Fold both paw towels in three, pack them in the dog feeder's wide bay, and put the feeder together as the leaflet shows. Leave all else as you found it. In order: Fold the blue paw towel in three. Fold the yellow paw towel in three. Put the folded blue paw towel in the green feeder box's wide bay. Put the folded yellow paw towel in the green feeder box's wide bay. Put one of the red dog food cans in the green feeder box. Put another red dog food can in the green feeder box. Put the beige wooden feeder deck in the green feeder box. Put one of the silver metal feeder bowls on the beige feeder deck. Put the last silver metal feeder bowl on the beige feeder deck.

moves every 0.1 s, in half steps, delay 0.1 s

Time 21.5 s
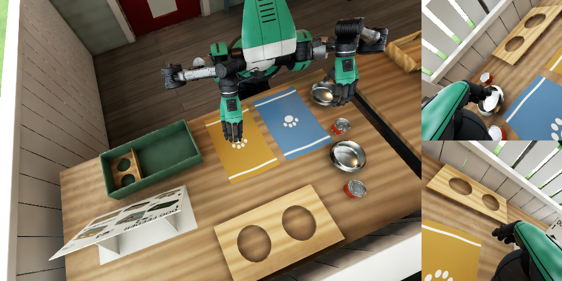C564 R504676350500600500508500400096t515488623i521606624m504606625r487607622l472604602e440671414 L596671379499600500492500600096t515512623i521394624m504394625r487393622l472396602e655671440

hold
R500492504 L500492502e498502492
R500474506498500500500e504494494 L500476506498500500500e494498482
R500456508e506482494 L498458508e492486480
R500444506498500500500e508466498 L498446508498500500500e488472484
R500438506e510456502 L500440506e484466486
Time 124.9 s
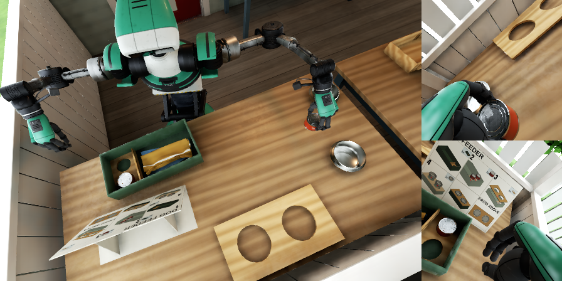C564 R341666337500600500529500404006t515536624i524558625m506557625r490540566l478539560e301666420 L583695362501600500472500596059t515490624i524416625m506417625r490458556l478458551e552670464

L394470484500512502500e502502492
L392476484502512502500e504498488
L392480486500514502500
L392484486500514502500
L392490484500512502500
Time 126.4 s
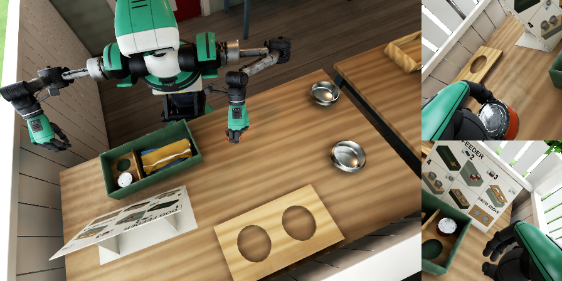C564 R341666337500600500529500404006t515536624i524558625m506557625r490540566l478539560e301665420 L496688349500600500505500600059t515490624i524416625m506417625r489457556l478458551e555667428

L392498484500512500500e474488399
L392498486500512500500e464486399
L392500486500512500500e456490401
L392500484498512500500e448488405
L392500484498512502500e440488411
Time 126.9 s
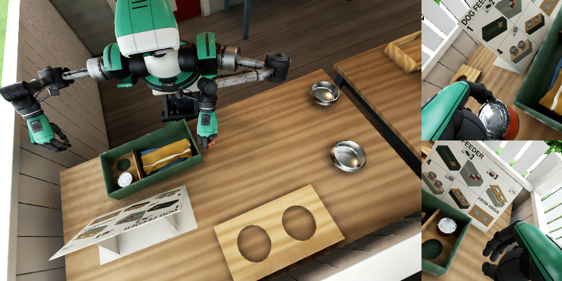C564 R341666337500600500529500404006t515536624i524558625m506557625r490540566l478539560e301666420 L467688345500600501517499599059t515490624i524416625m506417625r489457556l478458551e545664401

L394502486500512502500e432488416
L394504486500512500500e428490422
L394506486498512500500e424490430
L392508486498512502500e419492438
L392508484498512502500e417494444
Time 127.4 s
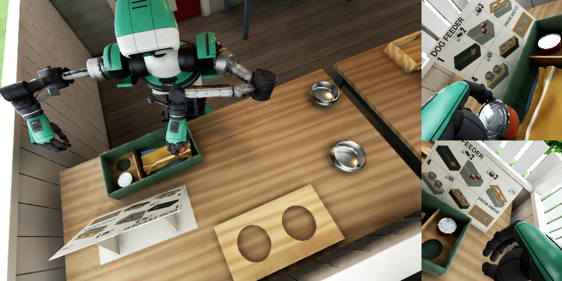C564 R341666337500600500529500404006t515536624i524558625m506557625r490540566l478539560e301665420 L438690341500600500527499596059t515490624i524416625m506417625r489457556l478458551e525661381

L394508484498512500500e413496450
L394510484500512500500e413498458
L394508484498512502500e411496466
L394510486498512502500e409500472
L396512484498512502500e406504478
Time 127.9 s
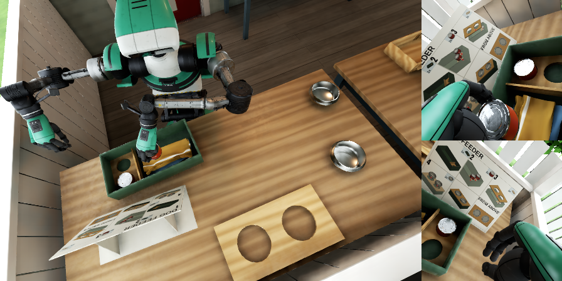C564 R341666337500600500529500404006t515536624i524558625m506557625r490540566l478539560e301666420 L409693337501600500538499593059t515490624i524416625m506417625r489457556l478458551e500660370

L398510484498512502500e412500486
L416508486498510502500e426500492
L438506491498508502500e444502497
L466502493
hold
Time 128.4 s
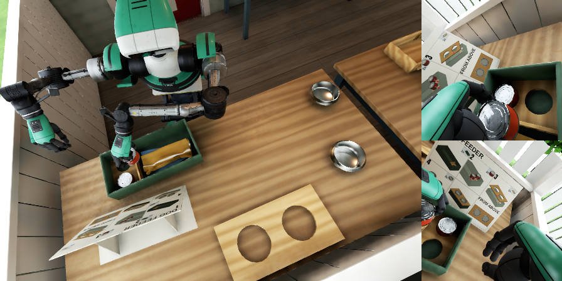C564 R341666337500600500529500404006t515536624i524558625m506557625r490540566l478539560e301666420 L387696333501600500546500589059t515490624i524416625m506417625r489457556l478458551e483660367

hold
hold
hold
hold
L472496503
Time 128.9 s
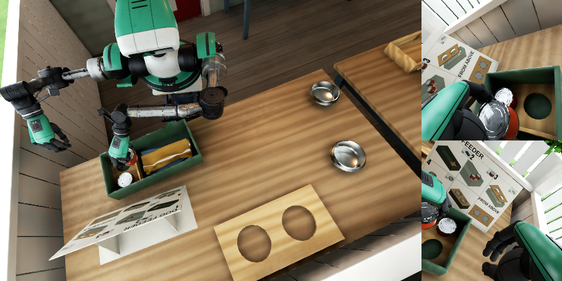C564 R341666337500600500529500404006t515536624i524558625m506557625r490540566l478539560e301666420 L387696333500600500546500589059t515490624i524416625m506417625r489457556l478458551e483660367

L444498505e444488505
L418502506e422472512
L412510506e416466520
L438536505
L474560503
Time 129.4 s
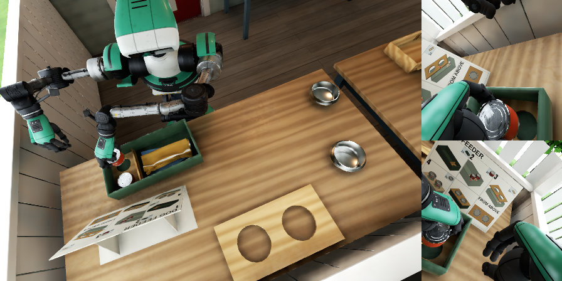C564 R341666337500600500529500404006t515536624i524558625m506557625r490540566l478539560e301665420 L368699334500600500546500589059t515490624i524416625m506417625r489457556l478458551e465656370

L498576502
L502574500
L500564500
L500550500
L500538502e500534496
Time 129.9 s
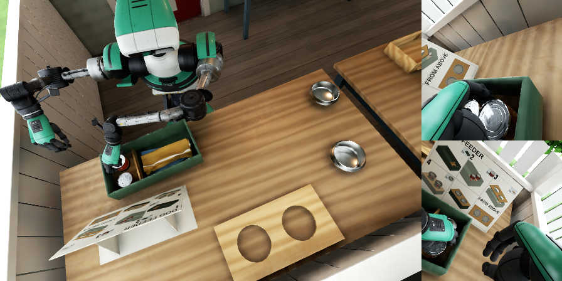C564 R341666336500600500529500404006t515536624i524558625m506557625r490540566l478539560e301665420 L368716334500600500546500589059t515490624i524416625m506417625r489457556l478458551e465664369

L502530502
L502518500
hold
L500504500
hold
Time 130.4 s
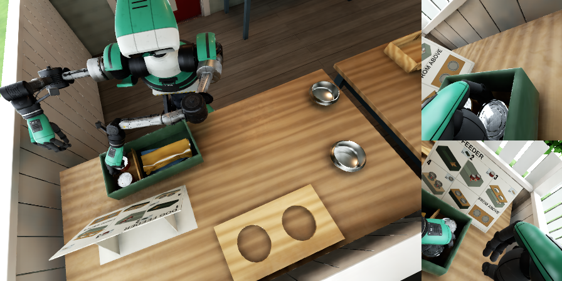C564 R341666337500600500529500404006t515536624i524558625m506557625r490540566l478539560e301666420 L368721335500600500546500589059t515491624i524417625m506417625r489457556l478458551e465669369

Lt501483499i498508500m501507499
Lt500494500i499503500m500502500
Lt500501500i500499500m500499500
Lt500501500i501499500m500499500
Lt500502500i501498500m500498500
Lt500502500i500498500m500498500
Lt500505500i500495500m500494500r500501501l500501501
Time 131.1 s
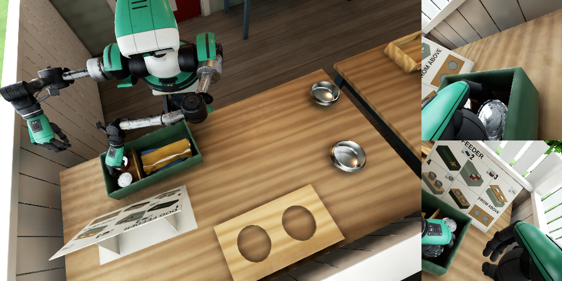C564 R341666337500600500529500404006t515536624i524558625m506557625r490540566l478539560e301666420 L368722335500600500546500589064t515494624i524415625m506415625r489457556l478458551e465669369

Lt500507500i500493500m500492500r501503503
Lt500505500i500494500r500502506l501502505
Lt500502500l501501504
L500496500r500500503l501502504
L500476500r500500502l501502503
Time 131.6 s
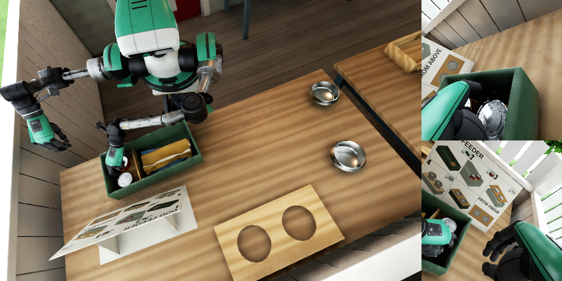C564 R341666337500600500529500404006t515536624i524558625m506557625r490540566l478539560e301666420 L368722335500600500546500589077t515500624i524407625m506407625r490460561l478460555e465669369

L500452500r500500502l501501503
L500428500r500500502
L502412500r500500502
L500402500r500500502l500499501e496442508
L500404500r500500502e496426514
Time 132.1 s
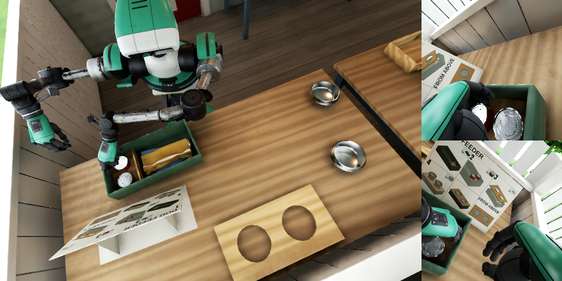C564 R341666337500600500529500404006t515536624i524558625m506557625r490540566l478539560e301666420 L368702334499600500546500589077t515500624i524407625m506407625r490460565l479461559e465660370

L500420500e494432516
L500440502l500500501e494450514
L500468502e496474508
hold
hold
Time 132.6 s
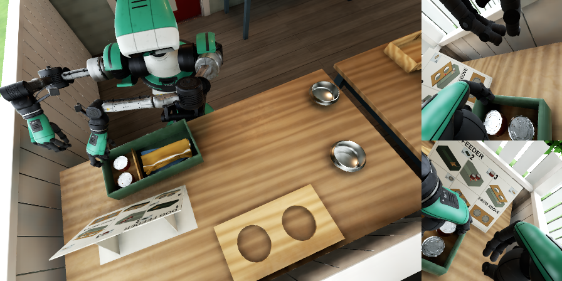C564 R341666337500600500529500404006t515536624i524558625m506557625r490540566l478539560e301666420 L368689335500600500546500589077t515500624i524407625m506407625r490460566l479461560e464649373

hold
L500498500
B500500504
B501500511
L502500500 B502501518
B503502525
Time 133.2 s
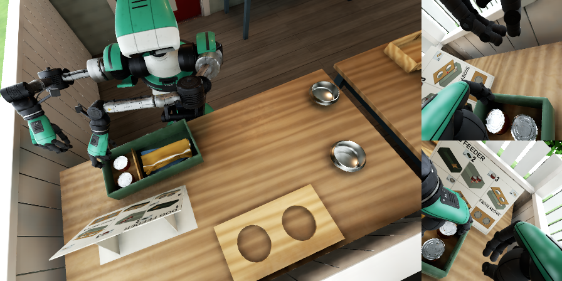C564 R345666334500600500532500405006t515536624i524558625m506557625r490540566l478539560e303666416 L372689333500600500544500590077t515500624i524407625m506407625r490460566l479461560e467649373

B504502533
B505502541
B506503547
B507504553
B507504560
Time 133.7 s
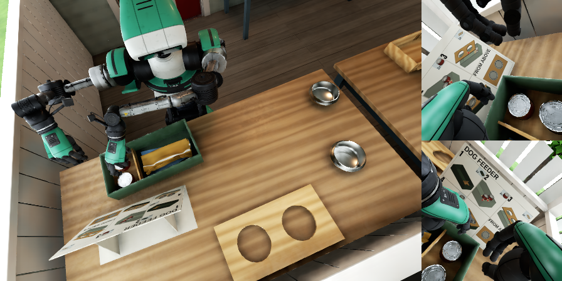C564 R367666320500600500546500411006t515536624i524558625m506557625r490540566l478539560e313666394 L394689323500600500529500596077t515500624i524407625m506407625r490460566l479461560e482649378

B508504565
B509504570
B509505574
B509505578
B510505580
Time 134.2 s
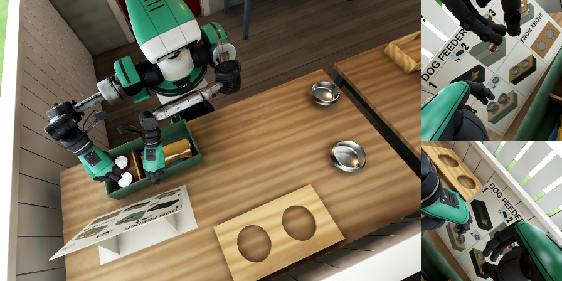C564 R409666304500600500568500426006t515536624i524558625m506557625r490540566l478539560e337666362 L434689314500600500503500600077t515500624i524407625m506407625r490460566l479461560e504649391

B510506582
B510506584
B510506585
B510505585
B510506584
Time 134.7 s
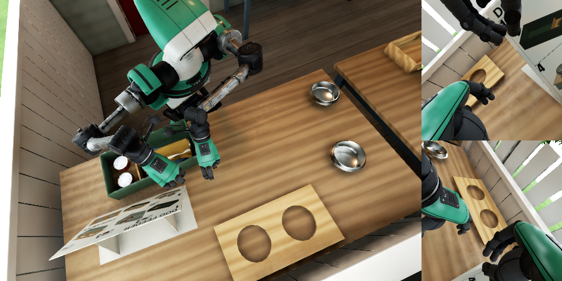C564 R461666301500600500587500451006t515536624i524558625m506557625r490540566l478539560e375666334 L482689319500600500472500596077t515500624i524407625m506407625r490460566l479461560e525649413

B510506583
B510505581
B509505578
B509505574
B508505570
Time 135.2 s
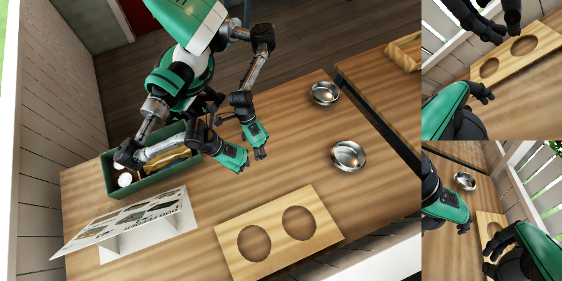C564 R505666312500600500597500476006t515536624i524558625m506557625r490540566l478539560e409666321 L521689334500600500447500585077t515500624i524407625m506407625r490460566l479461560e536649434

B508504565
B507504560
B507503554
B506503548
B505502541
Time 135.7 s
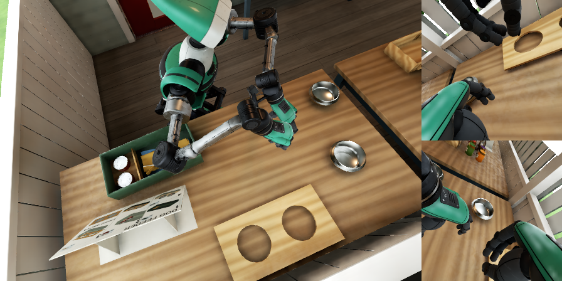C564 R541666331500600500600500500006t515536624i524558625m506557625r490540566l478539560e450666317 L551689356500600500428500570077t515500624i524407625m506407625r490460566l479461560e542649459

B504502534
B503502527
B502501519
B502501511
hold
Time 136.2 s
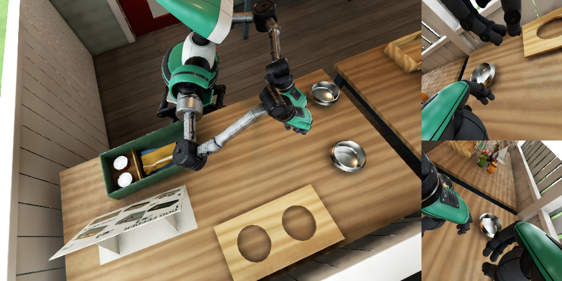C564 R553666341500600500600500509006t515536624i524558625m506557625r490540566l478539560e464666318 L561689367500600500422500563077t515500624i524407625m506407625r490460566l479461560e543649468

hold
hold
hold
Rt500496501i500506501m500502501
Rt500477503i501528501m500517502r499500506l500500502
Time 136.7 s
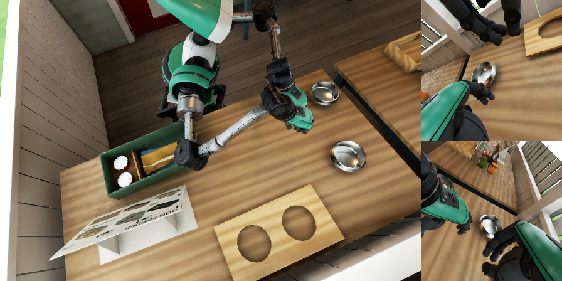C564 R553666341500600500600500509007t515536625i524559625m506558625r490540566l478539560e464666318 L561689367500600500422500563077t515500624i524407625m506407625r490460566l479461560e543649468

Rt499453498i503553494m500544499r497515535l500502521
Rt500439485i500560483m498561488r495552548l496528543
Rt499450481i497541484m498551484r496586531l491569534
Ri495519489m498529486r498577505l490583502
Rt501489491i496510493r502544490l494559483
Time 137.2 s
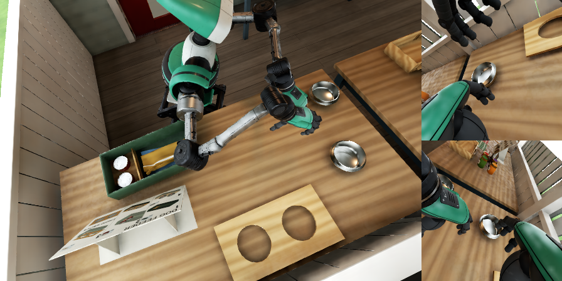C564 R553666341500600500600500509096t514468611i523624611m505623613r485616612l470600602e464666318 L561689367500600500422500563077t515500624i524407625m506407625r490460566l479461560e543649468

Rt501495496m499507495r502514493l499524482
Rr501504497l501506494
Rt500499499i500501499l501503497
R502500504502500498500r500501499
R508500510506498498500
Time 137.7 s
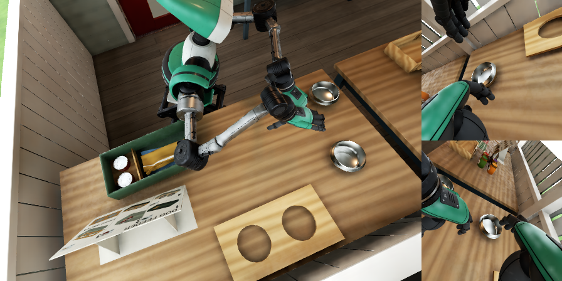C564 R554666341500600501600500509096t515464607i521630607m504630608r487631604l470624584e463666318 L561689367500600500422500563077t515500624i524407625m506407625r490460566l479461560e543649468

R514500516512498496500
R519502522516498492500
R523502529522498491500
R527498535528498489500
R531496539534498489500
